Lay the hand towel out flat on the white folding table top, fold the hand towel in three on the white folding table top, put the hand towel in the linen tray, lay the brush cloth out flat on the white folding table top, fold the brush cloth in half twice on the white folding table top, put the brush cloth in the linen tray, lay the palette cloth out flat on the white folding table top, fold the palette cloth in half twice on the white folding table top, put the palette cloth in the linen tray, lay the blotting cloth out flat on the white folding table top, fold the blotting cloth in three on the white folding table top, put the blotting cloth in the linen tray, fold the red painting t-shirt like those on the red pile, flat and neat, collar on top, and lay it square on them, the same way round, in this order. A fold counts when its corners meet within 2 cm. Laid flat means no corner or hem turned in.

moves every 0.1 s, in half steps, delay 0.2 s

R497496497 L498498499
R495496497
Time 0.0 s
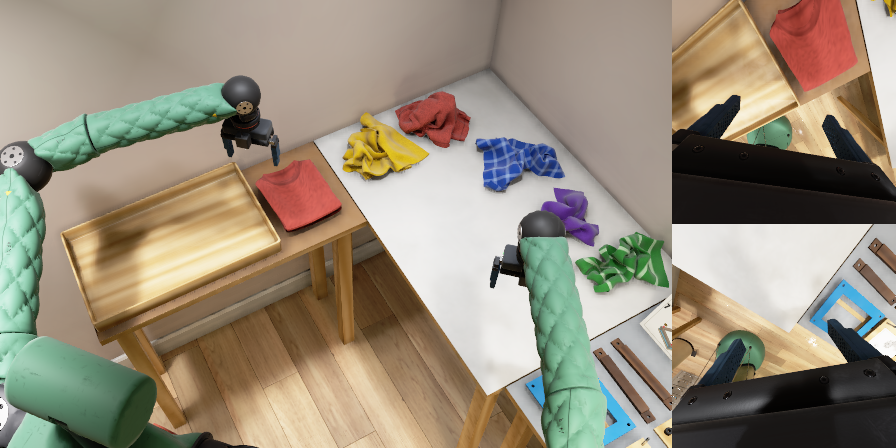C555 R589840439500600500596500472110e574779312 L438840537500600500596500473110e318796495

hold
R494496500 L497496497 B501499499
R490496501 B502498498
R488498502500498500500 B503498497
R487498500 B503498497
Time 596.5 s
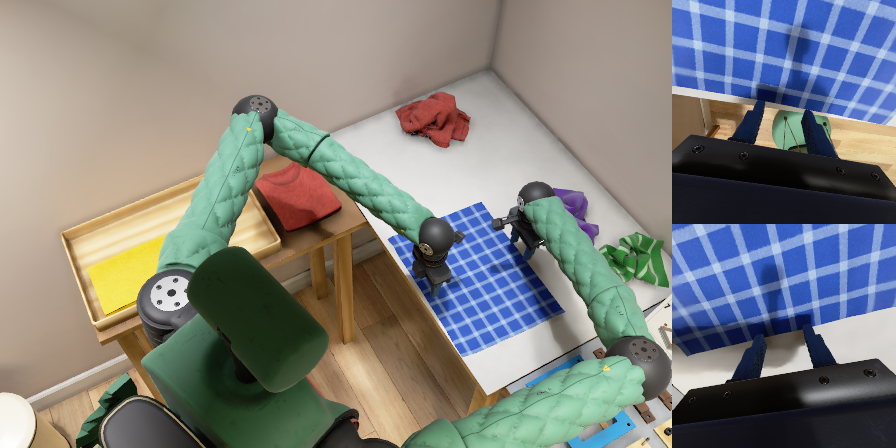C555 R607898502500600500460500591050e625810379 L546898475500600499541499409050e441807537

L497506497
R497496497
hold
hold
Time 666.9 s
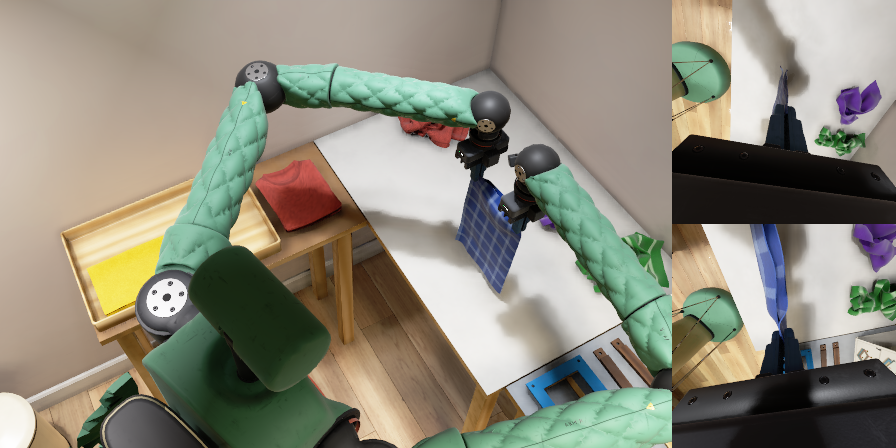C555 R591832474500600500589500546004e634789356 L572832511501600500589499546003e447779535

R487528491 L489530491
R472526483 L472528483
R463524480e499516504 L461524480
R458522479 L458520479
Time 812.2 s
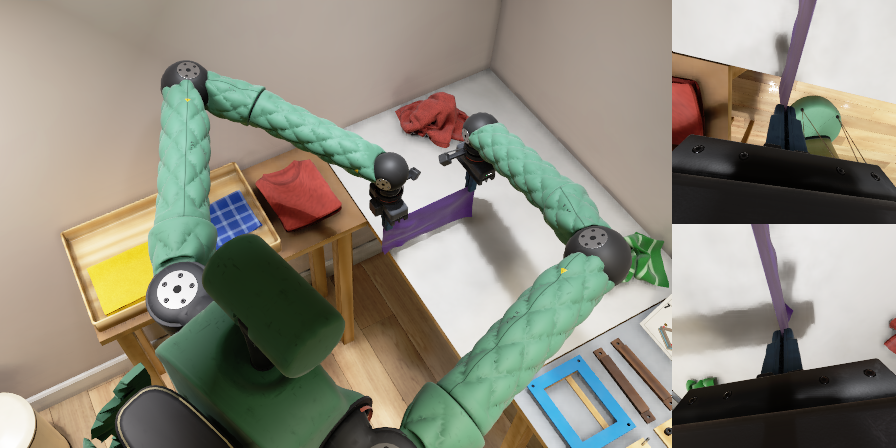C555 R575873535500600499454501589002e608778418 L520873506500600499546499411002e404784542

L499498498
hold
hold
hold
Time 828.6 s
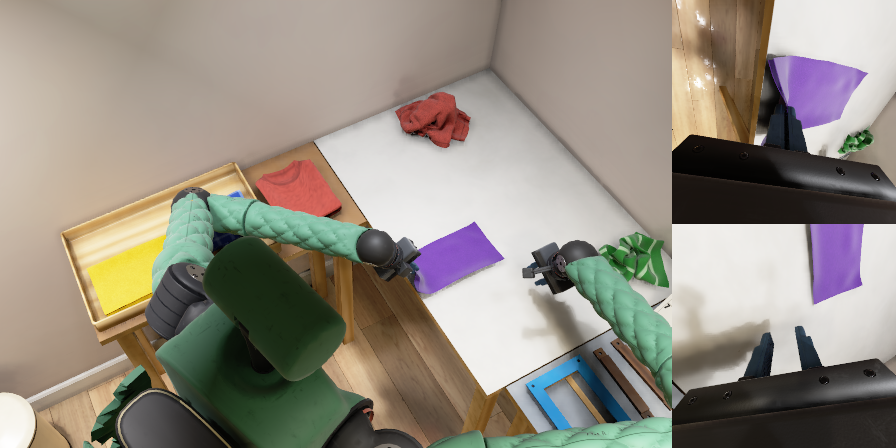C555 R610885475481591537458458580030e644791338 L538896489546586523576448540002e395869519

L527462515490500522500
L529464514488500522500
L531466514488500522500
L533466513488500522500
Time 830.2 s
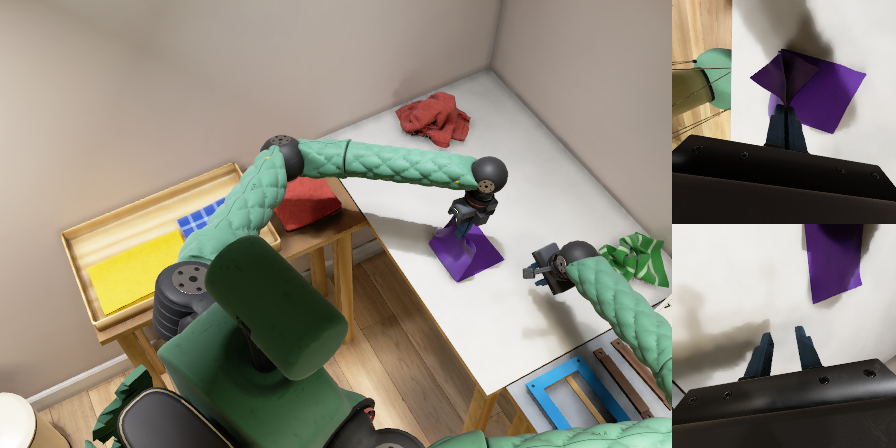C555 R610885475481591537458458580030e644791338 L568882504477597488586526545002e454836532

L527528515491500517500e570470483
L528530517491500517500e573472478
L526532517492500515500e574476474
L525534515492500515500e578480468
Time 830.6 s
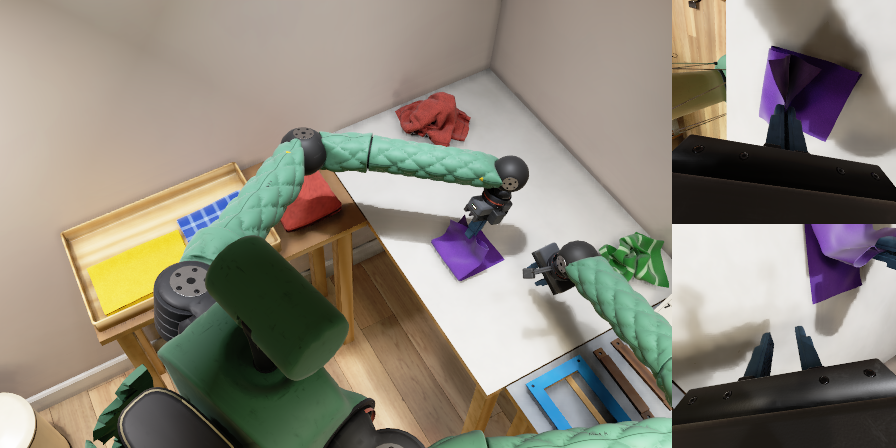C555 R610885475481591538458458580030e644791337 L575888508463591481581541542002e467828530

L523536514493500517500e581486463
L525536515493500517500e585492456
L523532514492500515500e584496454
L513518509
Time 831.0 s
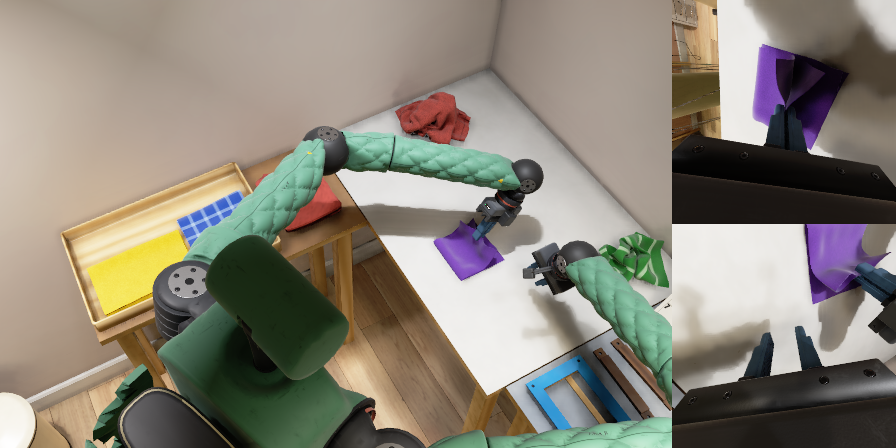C555 R610885475481591538458458580030e644791338 L581896511452584475575554539002e480822526

hold
hold
L496496499500500500500
hold
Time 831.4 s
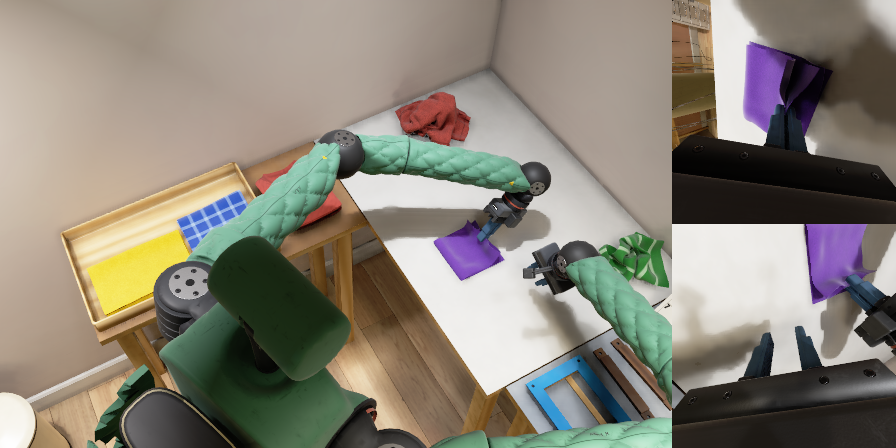C555 R610885475481591538458458580030e644791338 L583900513448581473572558538002e489821521

hold
L498498499
hold
hold
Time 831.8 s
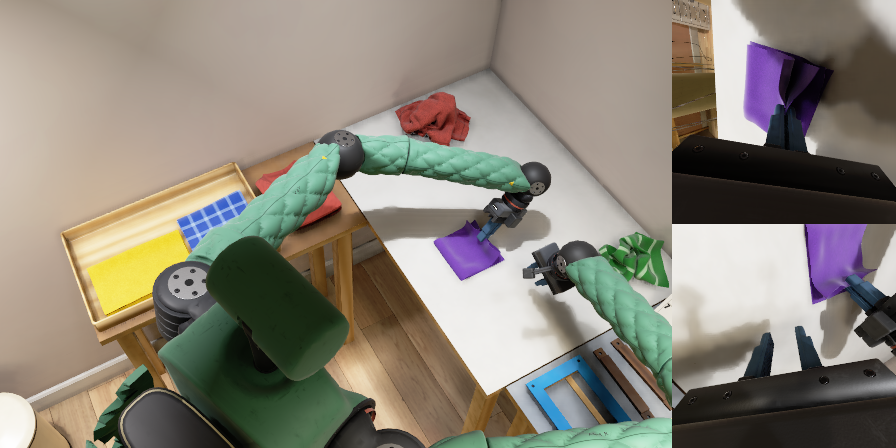C555 R610885475481591538458458580030e644791337 L584900513448581473572559538002e489821521

L500500500e530504481
L504504501499500502500e539500476
L507506502e544498472
L507508502499500502500
L507502504499500502500
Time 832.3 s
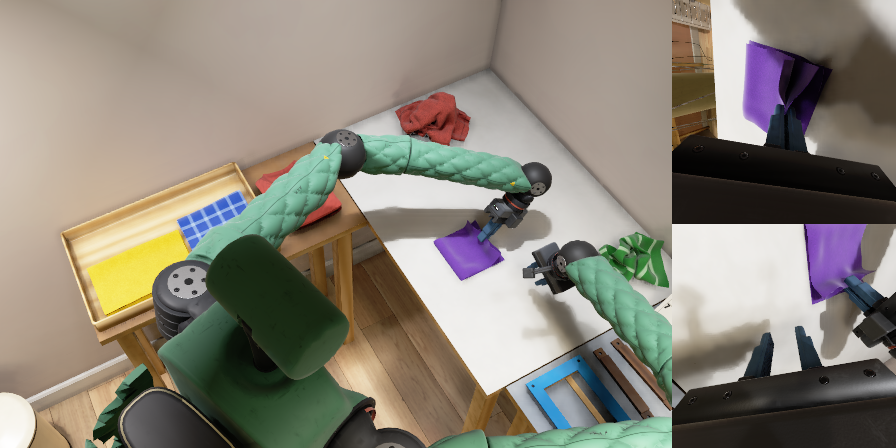C555 R610885475481591538458458580030e644791338 L584900513447581473571559537002e491819520

L505506503499500502500
hold
hold
hold
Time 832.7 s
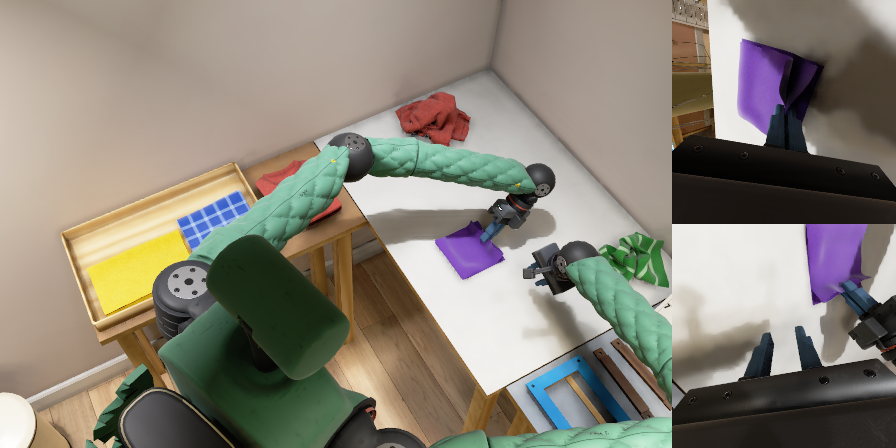C555 R610885475481591538458458580030e644791338 L586902514446579472570561537002e495820517

hold
hold
L496498499
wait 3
L496496499500500500514
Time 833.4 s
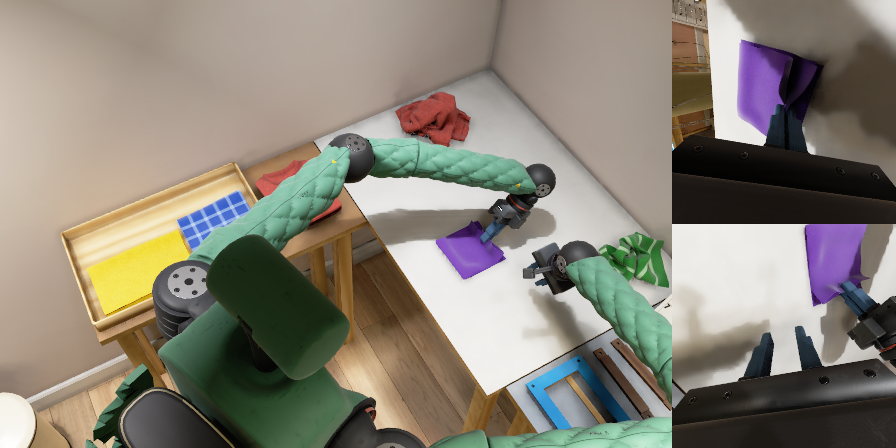C555 R610885475481591538458458580030e644791338 L586903514446579472570561537002e495820517

L496494499500500500511
hold
L498494499
hold
L498494501
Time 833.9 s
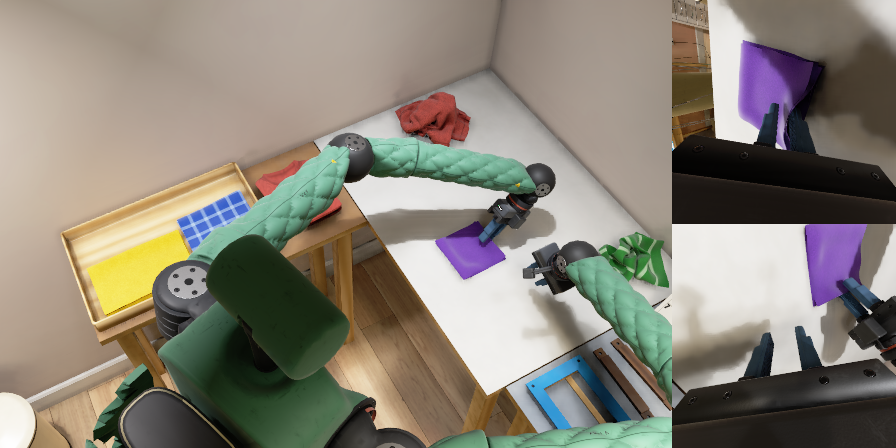C555 R610885475481591538458458580030e644791338 L586902514446579472570561537013e494819518

L506486505
L512478507
L517474509e542492473
L517472509e546482472
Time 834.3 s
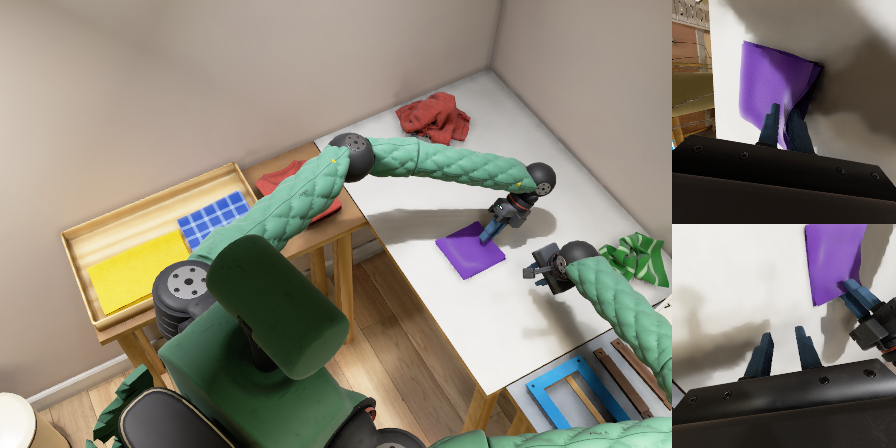C555 R610885475481591538458458580030e644791338 L587901514445579472570561537013e495819517

L516468512e547478469
L516470510
L508482506
hold
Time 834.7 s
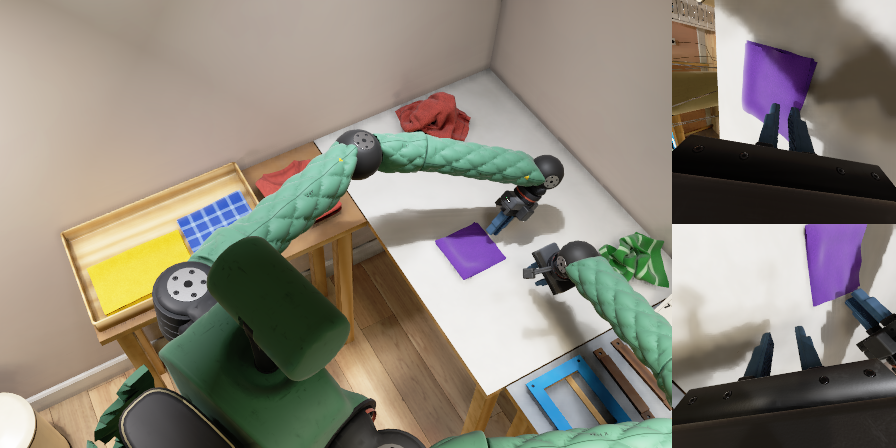C555 R610885475481591538458458580030e644791337 L591896516445579472570562537013e500813515

hold
L496496499
L495496497501500498500
L490494495507500488500
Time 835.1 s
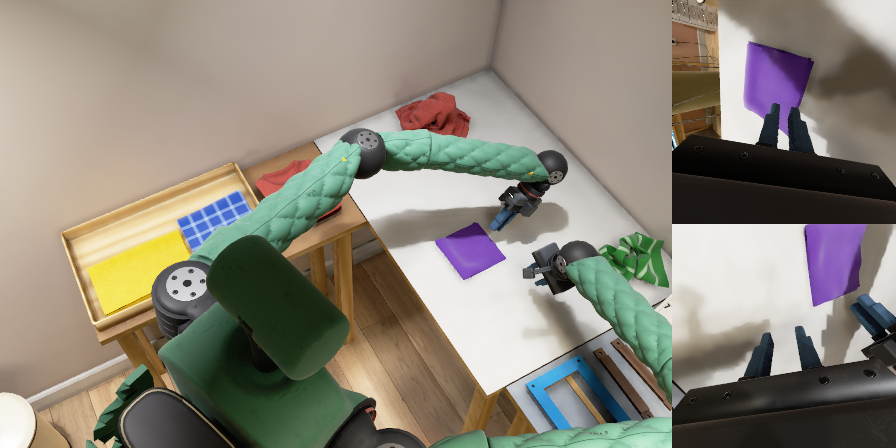C555 R610885475481591538458458580030e644791338 L592894517446579472570561537013e501812514

L485490492512500478500
L481486491516500470500
L483484491515500468505
L483486491515500468500e447480533
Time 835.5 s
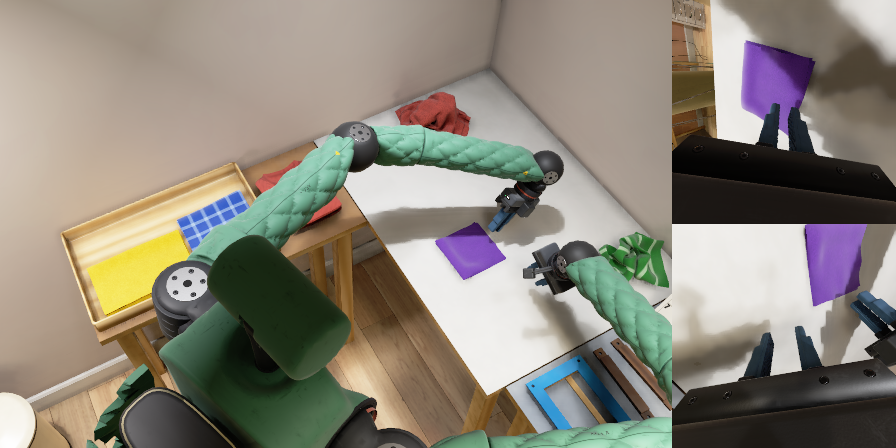C555 R610885475480591538458458580030e644791338 L591894516452584475575554539013e495809519

L484488490514500471500
L484488488514500471497
L482490489515498468500
L483488491515498468500
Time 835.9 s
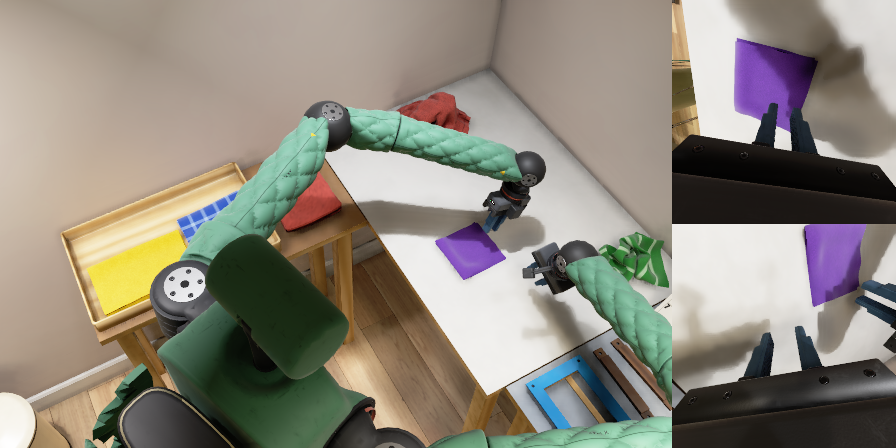C555 R610885475481591538458458580030e644790338 L588891514472595486584531544018e481802528

L481490491516500470500
L483494491514500471500
L483498491514500471500e457500515
L483504491515500468500
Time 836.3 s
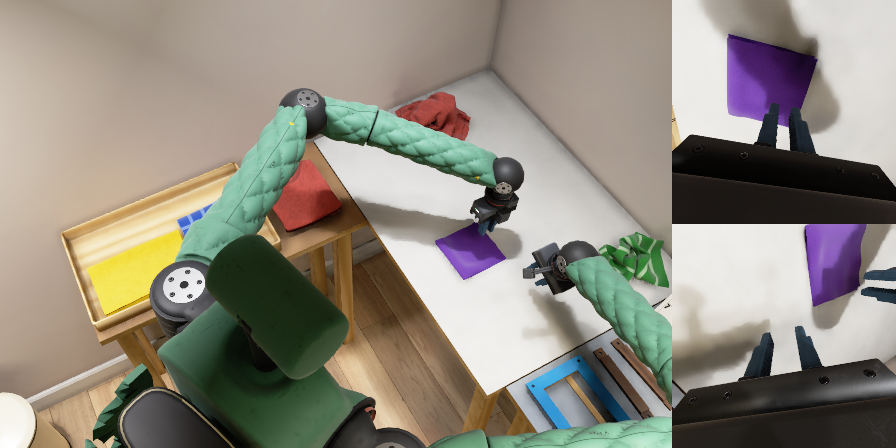C555 R610885475481591538458458580030e644791338 L585889512494600498588506546015e467799534

L483506491516500470500
L481510491514500471500
L483508491514500471500
L483510491516500470500
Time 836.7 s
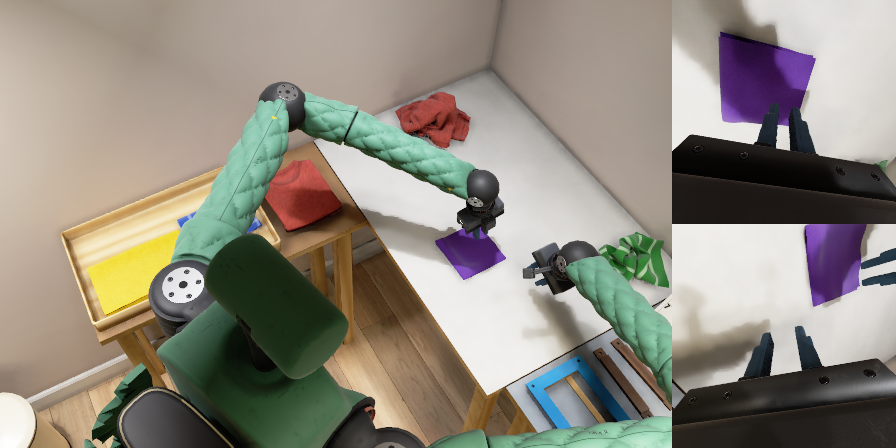C555 R610885475481591538458458580030e644790338 L581891510516598509587481546015e456798538

L483510491516500470500
L481510491515500468500e462532507
Re500508515 L481510493516500470500
L483514493514502471500e465550500
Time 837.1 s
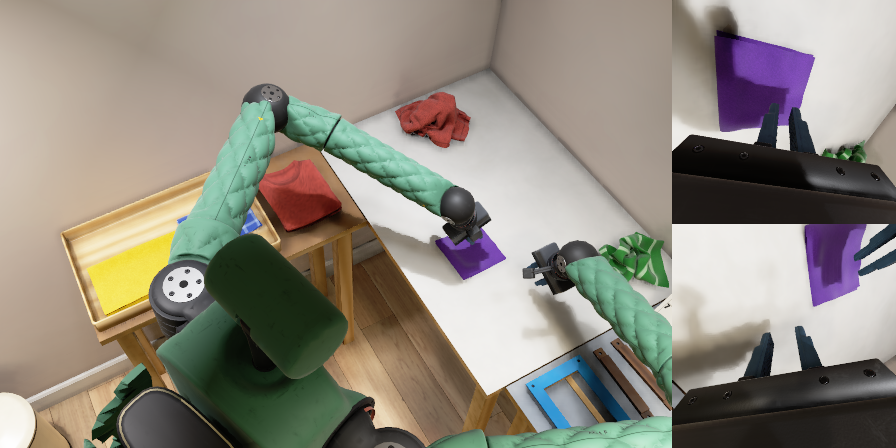C555 R610885475481591538458458580030e644790338 L578893508537591520580458542015e446802540

L488512493513502473500
L484528494507500483500
L491524497
L495524497
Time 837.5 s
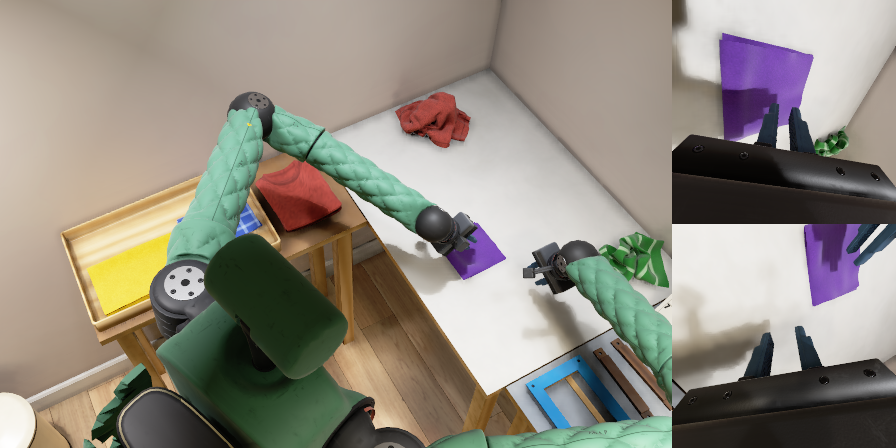C555 R610885475481591537458458580030e644790338 L575896507555579528570438536015e437810541

L497522497
L497512497
hold
hold
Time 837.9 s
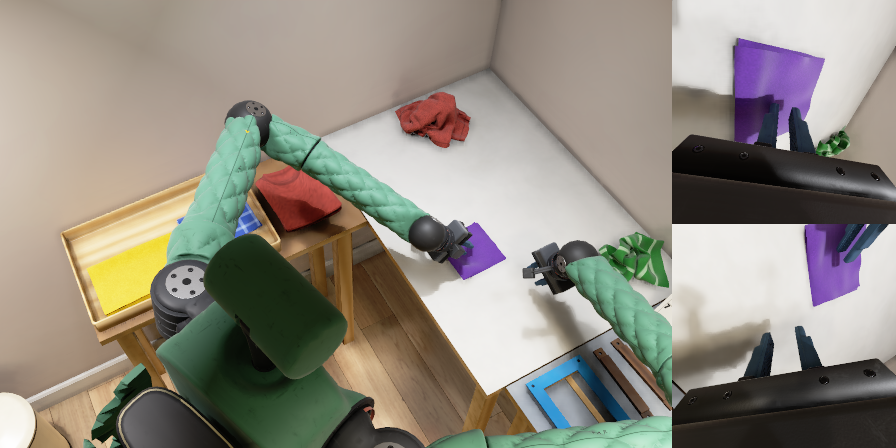C555 R610885475481591537458458580030e644790338 L574902506557577529568436536015e436815541

hold
L498500501
L498504499
L498508499
L498508499
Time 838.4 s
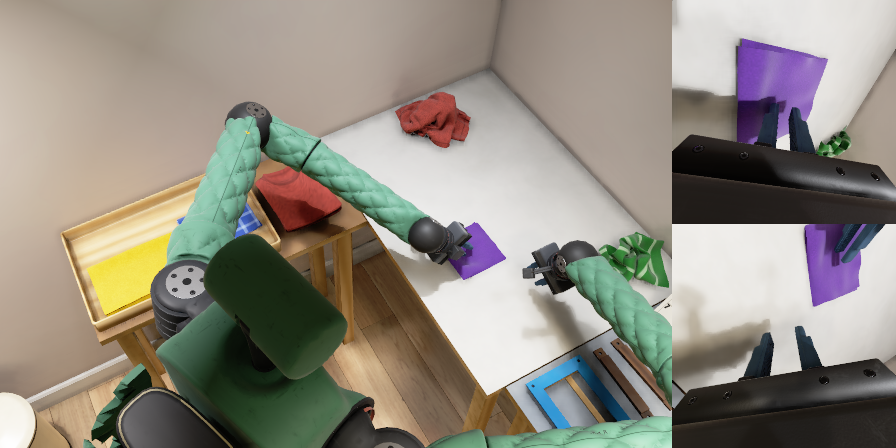C555 R610885475481591538458458580030e644790338 L574902506557577529568436536015e436815541

L498496499
hold
hold
hold
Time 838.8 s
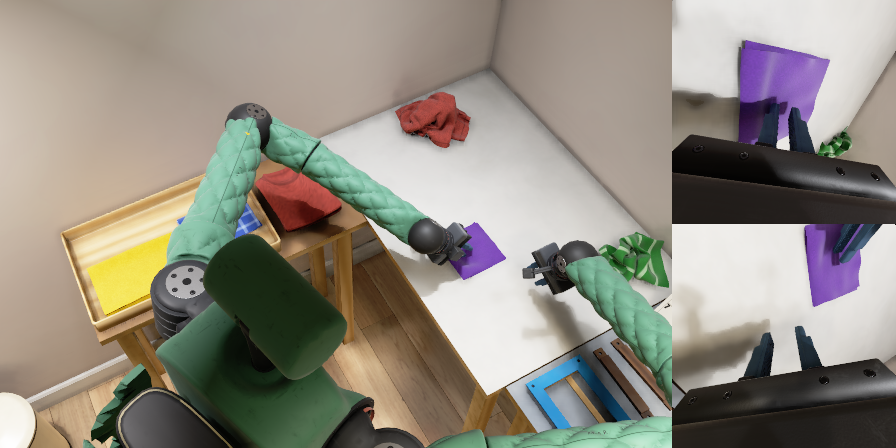C555 R610885475481591538458458580030e644790338 L574903506557577529568436536015e436816540

hold
hold
hold
L488498493
L478498488
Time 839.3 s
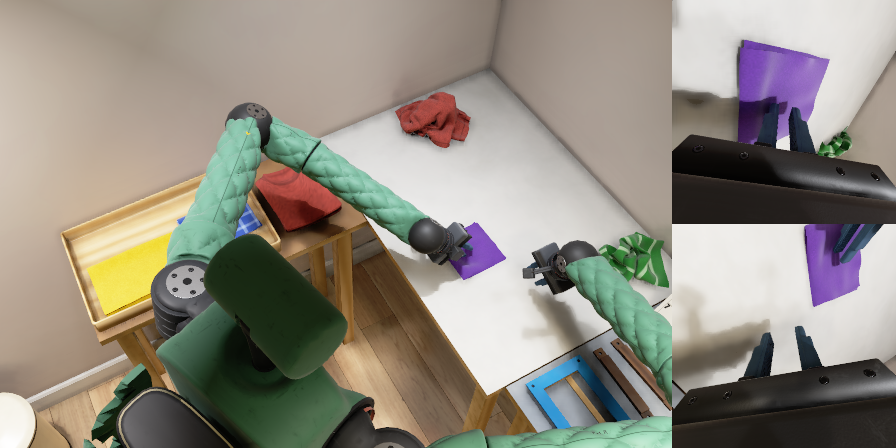C555 R610885475481591538458458580030e644790338 L574903506557577529568436536015e436816540

L471500486
L469500486
L471498486
L470498484
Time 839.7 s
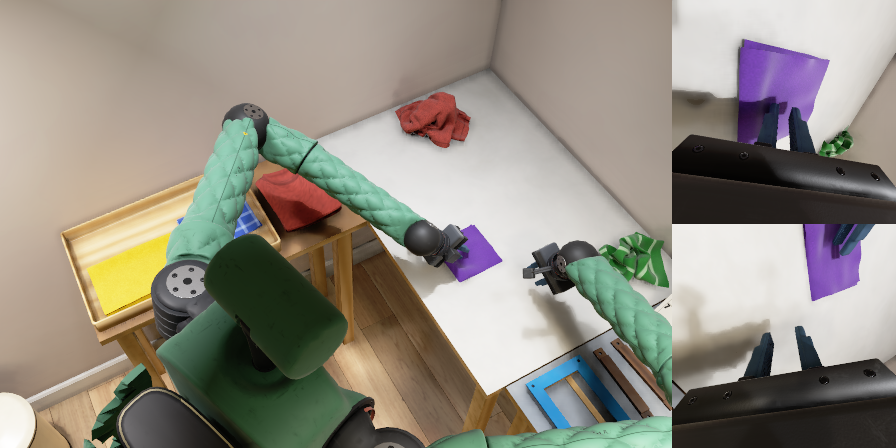C555 R610885475481591538458458580030e644790338 L570903504557577529568436536015e433817541

L470500484
L471500486
L471498486
L470498484
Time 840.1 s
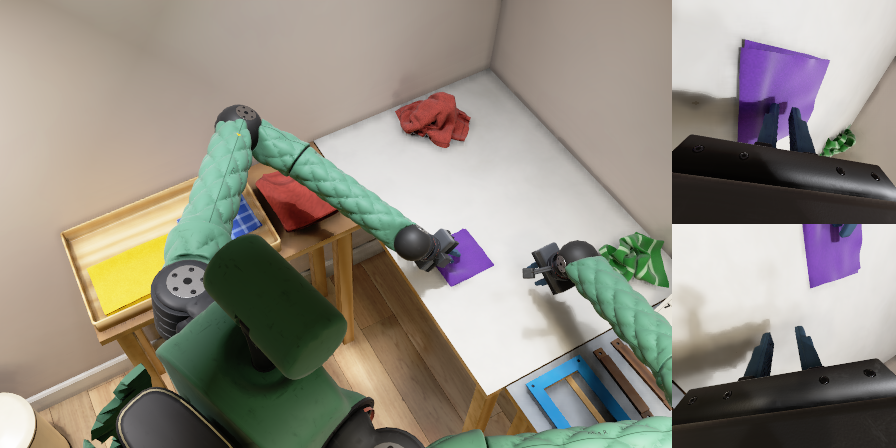C555 R610885475481591538458458580030e644791338 L564903501557577529568436536015e428818541

L470500484
L471500486
L471498486
L473498485
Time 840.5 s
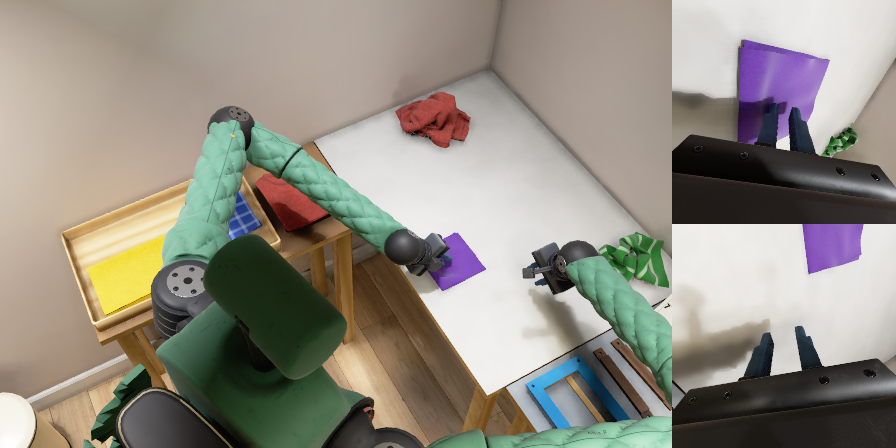C555 R610885475481591538458458580030e644791338 L559903498557577529568436536015e424819541

L471500486
L471498486
L470498484
L472500483
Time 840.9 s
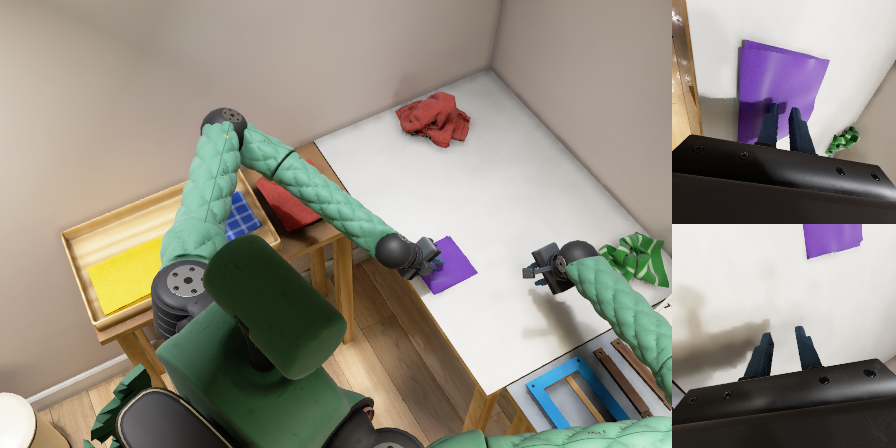C555 R610885475481591538458458580030e644791338 L553903495557577529568436536015e420820541

L472500483
L471498486
L471498486
L473500485
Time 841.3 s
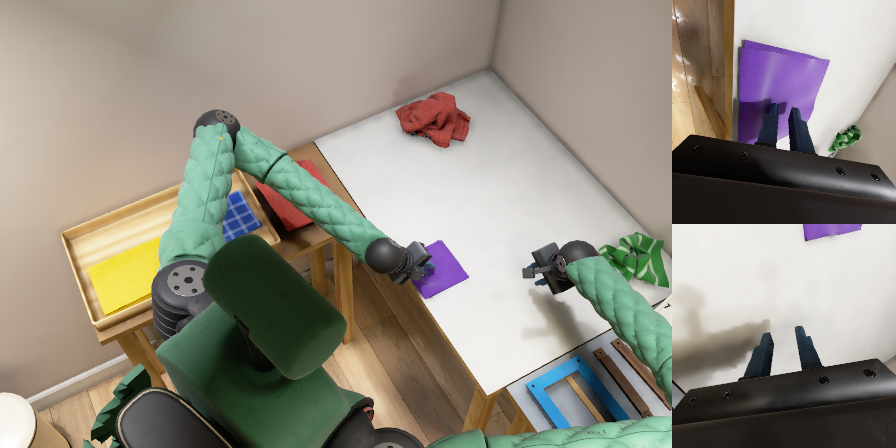C555 R610885475481591538458458580030e644791338 L547903492557577529568436536015e415821540

L482500489
hold
hold
L498498501
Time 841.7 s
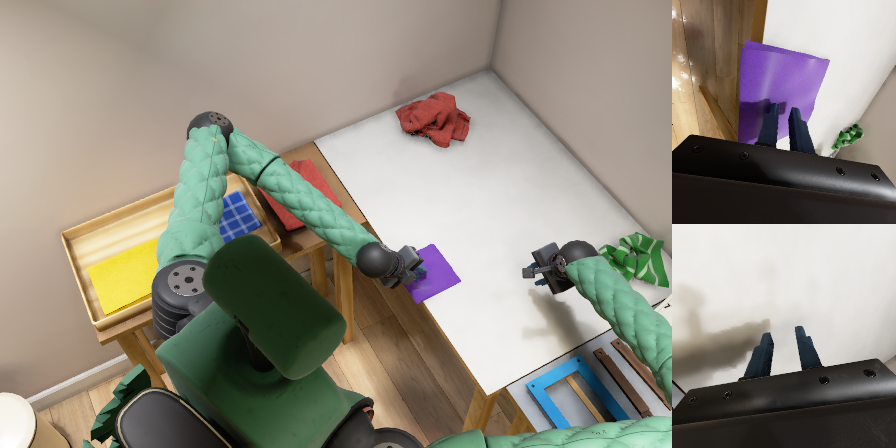C555 R610885475481591537458458580030e644791338 L542903489557577529568436536015e411822540

hold
L493498498
L490496495
L490488495
L489478493500500500507
